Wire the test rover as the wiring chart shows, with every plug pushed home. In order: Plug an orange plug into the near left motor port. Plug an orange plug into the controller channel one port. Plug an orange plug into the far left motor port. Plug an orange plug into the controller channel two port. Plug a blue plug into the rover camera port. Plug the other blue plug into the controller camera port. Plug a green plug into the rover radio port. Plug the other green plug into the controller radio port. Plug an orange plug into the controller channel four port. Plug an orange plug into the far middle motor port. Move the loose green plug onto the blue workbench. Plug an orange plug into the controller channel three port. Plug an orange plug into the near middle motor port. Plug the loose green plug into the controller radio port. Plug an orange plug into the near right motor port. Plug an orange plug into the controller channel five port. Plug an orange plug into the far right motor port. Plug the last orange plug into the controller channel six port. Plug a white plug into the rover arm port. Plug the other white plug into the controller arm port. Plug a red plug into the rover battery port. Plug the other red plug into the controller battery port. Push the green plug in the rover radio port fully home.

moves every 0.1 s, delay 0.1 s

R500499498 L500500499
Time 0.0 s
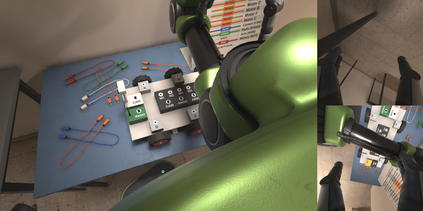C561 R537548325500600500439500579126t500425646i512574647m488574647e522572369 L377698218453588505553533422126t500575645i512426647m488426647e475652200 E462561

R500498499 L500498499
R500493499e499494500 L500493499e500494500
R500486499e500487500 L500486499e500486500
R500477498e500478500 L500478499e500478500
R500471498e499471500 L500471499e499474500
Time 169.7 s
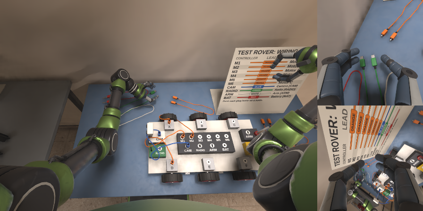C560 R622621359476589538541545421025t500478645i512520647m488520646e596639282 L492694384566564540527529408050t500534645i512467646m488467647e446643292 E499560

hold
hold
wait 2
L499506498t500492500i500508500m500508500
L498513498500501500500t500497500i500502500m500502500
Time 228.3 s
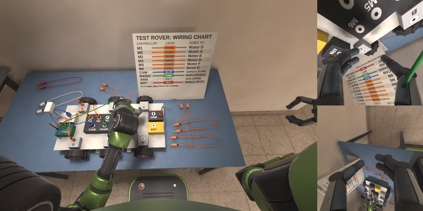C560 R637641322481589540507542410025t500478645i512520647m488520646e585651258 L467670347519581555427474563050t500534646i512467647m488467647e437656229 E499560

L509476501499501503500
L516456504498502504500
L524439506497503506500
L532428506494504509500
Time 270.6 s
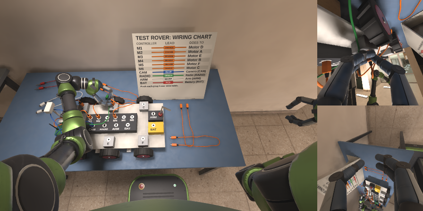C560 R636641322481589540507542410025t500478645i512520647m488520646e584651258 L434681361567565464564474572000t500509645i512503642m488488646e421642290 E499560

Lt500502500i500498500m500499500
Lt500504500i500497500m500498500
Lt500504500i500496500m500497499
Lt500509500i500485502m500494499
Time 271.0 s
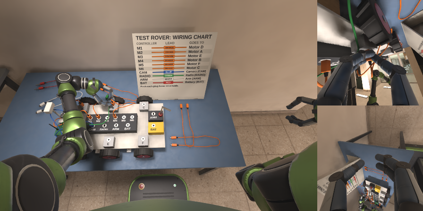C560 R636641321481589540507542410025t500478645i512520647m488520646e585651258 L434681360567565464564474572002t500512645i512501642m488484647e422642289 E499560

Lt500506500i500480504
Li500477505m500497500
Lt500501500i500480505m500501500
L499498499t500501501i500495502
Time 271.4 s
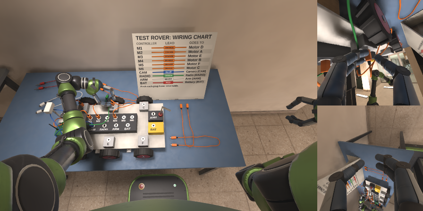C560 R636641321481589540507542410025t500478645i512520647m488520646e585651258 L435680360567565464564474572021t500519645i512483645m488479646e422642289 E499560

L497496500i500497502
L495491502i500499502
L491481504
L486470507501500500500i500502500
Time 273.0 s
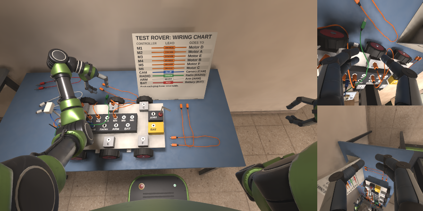C560 R636641321481589540507542410025t500478645i512520647m488520646e584651258 L420672377517599498596484522050t500534646i512467647m488467646e424639295 E499560

L491541521516524519500
L492547519512519516500
L494545514503511508500
L495538509494506502500
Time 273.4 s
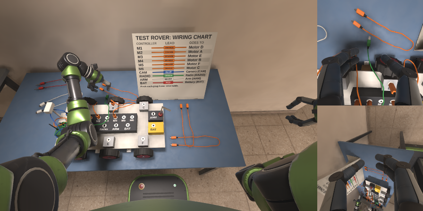C560 R636641321481589540507542410025t500478645i512520647m488520646e584651258 L417684383499599512600501497050t500534646i512467647m488467647e426640295 E499560

L497525505488502497500
L498516502488500496500
L499508500492500497500
hold
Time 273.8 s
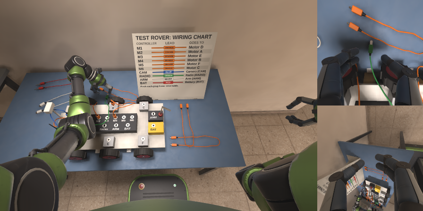C560 R636641321481589540507542410025t500478645i512520647m488520646e585651258 L416695385500600502600500491050t500534646i512467647m488467647e424632304 E499560

hold
hold
hold
hold
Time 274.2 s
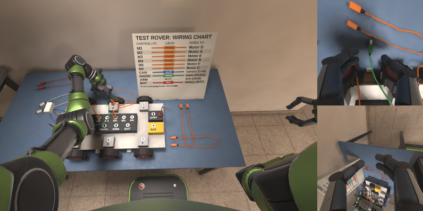C560 R636641321481589540507542410025t500478645i512520647m488520646e584651258 L416695385501600500600499491050t500534646i512467647m488467647e424632305 E499560

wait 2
L500502499t500495500i500504500m500504500
L500505499t500488500i500512500m500512500
L500509499t500488500i500512500m500512500
L500512500t500498500i500501500m500501500
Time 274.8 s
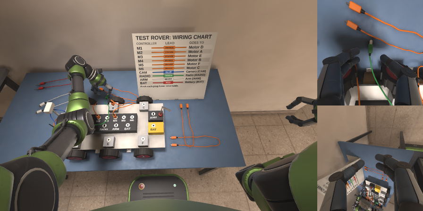C560 R636641321481589540507542410025t500478645i512520647m488520646e584651258 L416696385501600500600499491043t500530646i512470647m488471647e424632305 E499560

L500517500t500491497i500506498m500506498
L500521499t500496500i500504500m500503500
L500522498t500491498i500507499m500507499
L500521498t500485494i500513496m500512496
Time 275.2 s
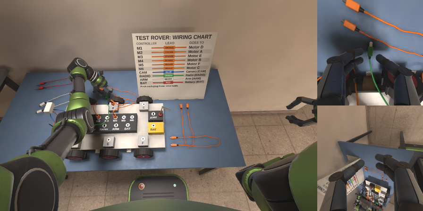C560 R636641321481589540507542410025t500478645i512520647m488520646e584651258 L416702386501600500600499491024t500520645i512479646m488479646e424630306 E499560

L499516499t500501501i500501501m500501501
L499512499t500505502i500498501
L499507500t500510504
Lt500505502
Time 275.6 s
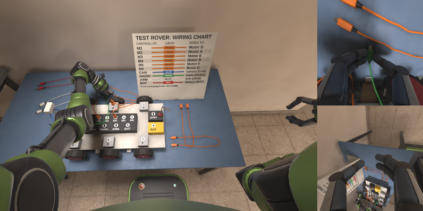C560 R636641321481589540507542410025t500478645i512520647m488520646e584651258 L416707386501600500600499491018t500518645i512482646m488482646e423629307 E499560

Lt500501500
L500500499
hold
Lt500495500i500504500m500506500
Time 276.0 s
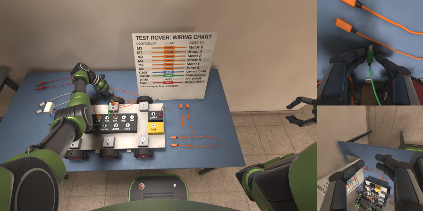C560 R636641321481589540507542410025t500478645i512520647m488520646e585651258 L416708386501600500600499491022t500520645i512481646m488481647e423628308 E499560

Lt500496500
Lt500496500i500504500
Lt500495500i500504500m500506499
Li500504500m500506499
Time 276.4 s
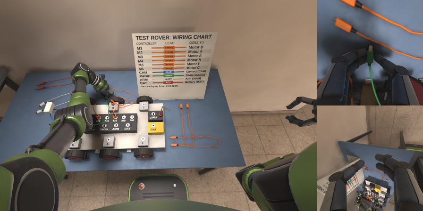C560 R636641321481589540507542410025t500478645i512520647m488520646e585651258 L416708386501600500600499491013t500516645i512485646m488486647e423628308 E499560

Lt500501500i500505500m500501500
Lt500495497i500504498m500504498
Lt500484492i500511495m500512494
Lt500475487i500517492m500519491
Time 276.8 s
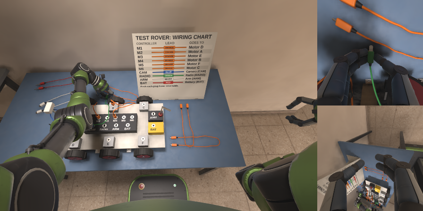C560 R636641321481589540507542410025t500478645i512520647m488520646e585651258 L416708386501600500600499491010t500515645i512487646m488488647e423628308 E499560

Lt500474486i500518491m500520490
Lt500476487i500519491
Lm500521490
L500497498t500477488
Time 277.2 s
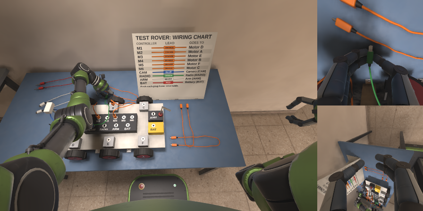C560 R636641321481589540507542410025t500478645i512520647m488520646e585651258 L416708386501600500600499491008t500513644i512487646m488488646e423628308 E499560

L500494498
L500488498
L500483499
L500478499
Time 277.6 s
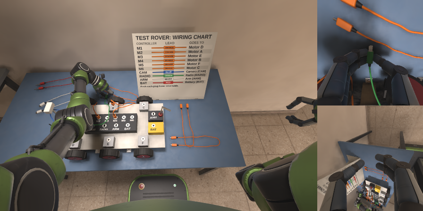C560 R636641321481589540507542410025t500478645i512520647m488520646e585651258 L416707386501600500600499491008t500513644i512487646m488488646e423629307 E499560

L500477499
L500480498499500500500
hold
hold
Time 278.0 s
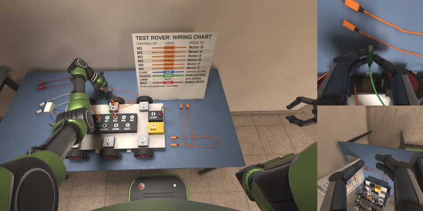C560 R636641321481589540507542410025t500478645i512520647m488520646e584651258 L416699386500600500600500491008t500513644i512487646m488488646e424631305 E499560

L499498499
hold
hold
L500486500498496497500
L500471502496492494500
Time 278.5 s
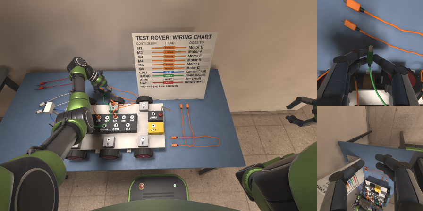C560 R636641321481589540507542410025t500478645i512520647m488520646e585651258 L416699385500600499600499491008t500513644i512487646m488488646e424631306 E499560

L500451504493484489500
L500437505492479484500
L501427504491474478500
L502422502492473474500
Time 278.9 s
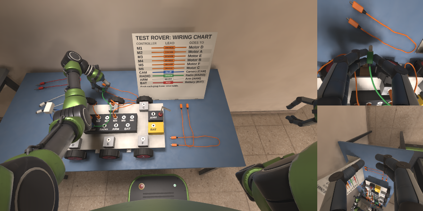C560 R636641321481589540507542410025t500478645i512520647m488520646e584651258 L416684387513599493599487509008t500513644i512487646m488488646e420628307 E499560

L504418498492475471500
L505416492493479470500
L505416485495484470500
L503417480496489472500
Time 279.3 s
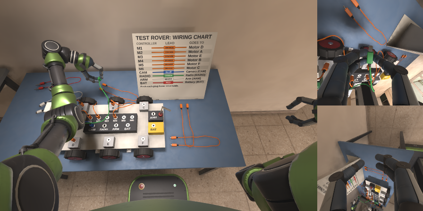C560 R636641321481589540507542410025t500478645i512520647m488520646e585651258 L418661387541591493587464534008t500513644i512487646m488488646e415627306 E499560

L501418475497493474500
L498419472498496476500
L495421467499499478500
L493423462500501480500
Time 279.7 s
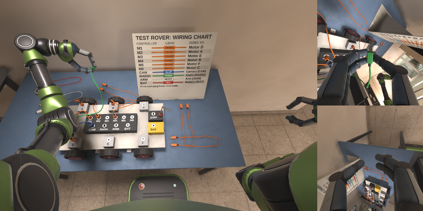C560 R636641321481589540507542410025t500478645i512520647m488520646e585651258 L420634380565575495569443544008t500513644i512487646m488488646e411628303 E499560

L489426456501503482500t500478489i500520490
L486430452502504485500
L480436446503504487500
L475443441504504489500
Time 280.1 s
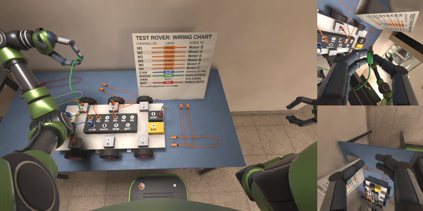C560 R636641321481589540507542410025t500478645i512520647m488520646e585651258 L417610368579561495557430543008t500513644i512488646m488488646e405628300 E499560

L469455434503502490500
L465465429503499492500
L459468430504495496500
L453466435506491501500
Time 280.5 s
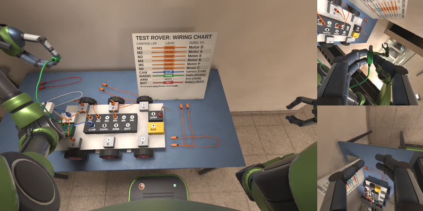C560 R636641321481589540507542410025t500478645i512520647m488520646e585651258 L408593348585552496550423539008t500513644i512488646m488488646e398629293 E499560

L445465442506486505500
L438468447506480508500
L432477454504475510500
L428486460501471510500
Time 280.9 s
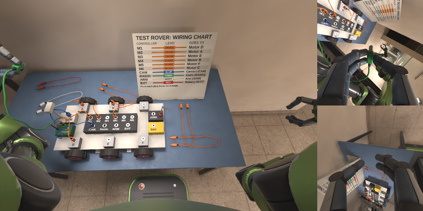C560 R637641322481589540507542410025t500478645i512520647m488520646e585651258 L389582328582556514546422542008t500513644i512488646m488488646e383626279 E499560

L426498467498468509500
L425507472496467508500
L425517476494467507500
L425524478493468506500
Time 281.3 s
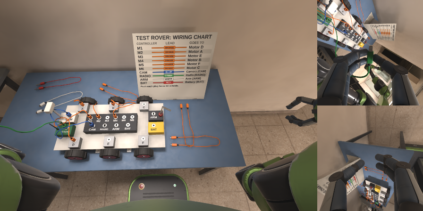C560 R637641322481589541507542410025t500478645i512520647m488520646e585651258 L368581319569563537538426555008t500513644i512488646m488488646e376623269 E499560

L426531480491469505500
L427537482490470505500
L430544484489472504500
L433550487488474504500
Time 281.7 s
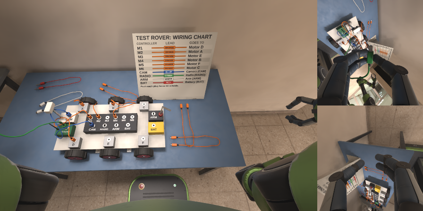C560 R637641322481589540507542410025t500478645i512520647m488520646e585651258 L340591313547571552517435574008t500513644i512488646m488488646e372622257 E499560

L438556490487477503500
L443560493486479504500
L450566496486481504500
L456572500485483504500
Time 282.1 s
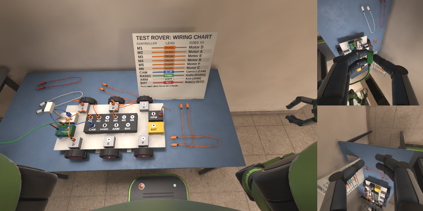C560 R637641322481589540507542410025t500478645i512520647m488520646e585651258 L321607310533579552501444583008t500513644i512488646m488488646e372623255 E499560

L464577502484486504500
L471580505484489504500
L478583506483491504500
L484585506483493505500
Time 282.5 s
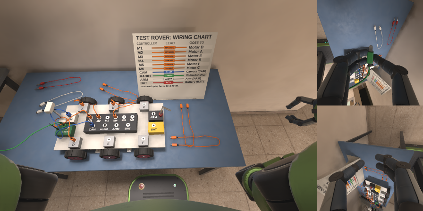C560 R637641322481589540507542410025t500478645i512520647m488520646e585651258 L308630310522587543488459590008t500513644i512488646m488488646e374625256 E499560

L489586506483495506500
L493586507484497506500
L495585506484498507500t500479490m500522489
L498584506484499508500
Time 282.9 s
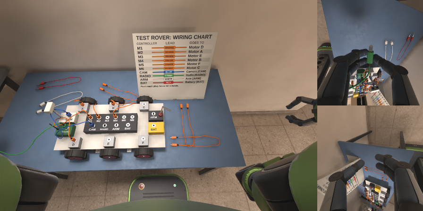C560 R637641322481589540507542410025t500478645i512520647m488520646e585651258 L303658311516595528483475595008t500513644i512488646m488488646e378629259 E499560

L502584503484500509500
L505582501486501509500
L508576499488501508500
L509566498491501507500
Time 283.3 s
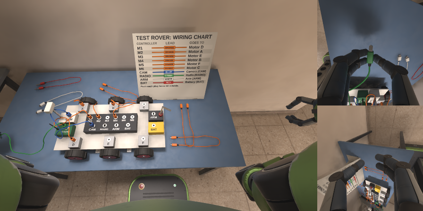C560 R637641322481589540507542410025t500478645i512520647m488520646e585651258 L302685312508599511484490598008t500513644i512488646m488489646e382632263 E499560

L509550499493500506500
L508537499
L506524500497500503500
L504515500
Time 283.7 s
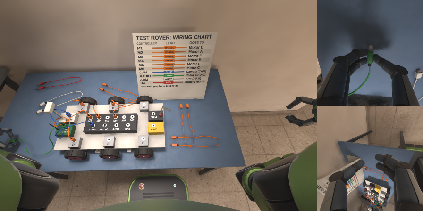C560 R637641322481589540507542410025t500478645i512520647m488520646e585651258 L304705311501600502485498599008t500513644i512488646m488489646e386634264 E499560

L503508500
L502503500
hold
hold
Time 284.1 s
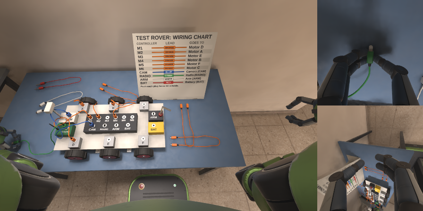C560 R637641322481589540507542410025t500478645i512520647m488520646e585651258 L305708312500600501485499599008t500513644i512488646m488489646e387635265 E499560

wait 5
L502500499
hold
hold
hold
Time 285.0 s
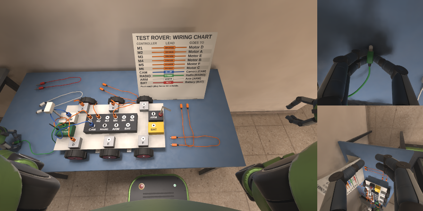C560 R637641322481589540507542410025t500478645i512520647m488520646e585651258 L305708312500600501485499599008t500513644i512488646m488489646e387635265 E499560

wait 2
Lt500489496i500511495m500512495
Lt500499500i500501500m500501500
Lt500501500i500499500m500499500
Lt500502500i500497500m500497500
Lt500503499i500496499m500496499
